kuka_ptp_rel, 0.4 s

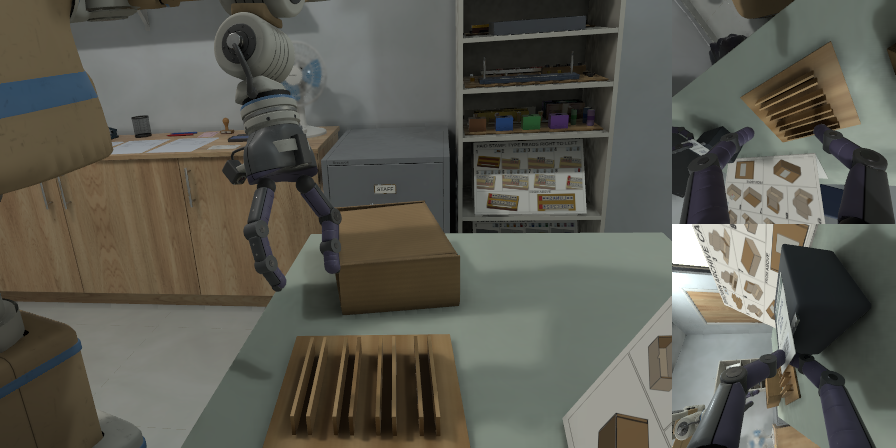R joints 51 38 -96 59 19 36 -113, 532 -171 879, 50 84 -21, -10 -18 -98, 0, tips 0 -4 145, 0 6 146. L joints 92 36 -101 120 -63 -21 74, 403 158 937, 33 -24 -91, 14 97 -21, 69, tips 0 43 146, 0 -43 147. Torso joints 540. Base. Camera 704 -278 1169, -48 81 -33, 87 49 -7

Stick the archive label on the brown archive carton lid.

R: PTP_REL {A1 3.28, A2 8.74, A3 -1.99, A4 15.21, A5 -1.34, A6 -6.28, A7 -1.13}
L: PTP_REL {A1 -0.02, A2 0.01, A3 0.00, A4 -0.07, A5 0.03, A6 0.03, A7 -0.08}
L: GRIP(69.9)
